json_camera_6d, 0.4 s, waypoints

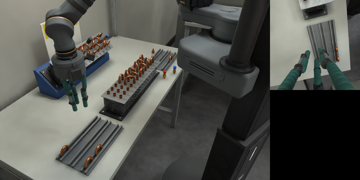R -208 51 797, 3 81 59, 100 -5 1, 31. Base. Camera 678, 0 -80 -60
{"arm": {"position": [-0.208, 0.051, 0.797], "rotation": [-0.036, -0.590, 0.806, 0.999, -0.047, 0.010], "gripper": 0.031}, "base": [0.000, 0.000, 0.000]}

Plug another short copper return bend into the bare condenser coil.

{"arm": {"position": [-0.258, 0.121, 0.737], "rotation": [-0.033, -0.559, 0.829, 0.997, -0.077, -0.012], "gripper": 0.031}, "base": [-0.001, 0.000, 0.000]}
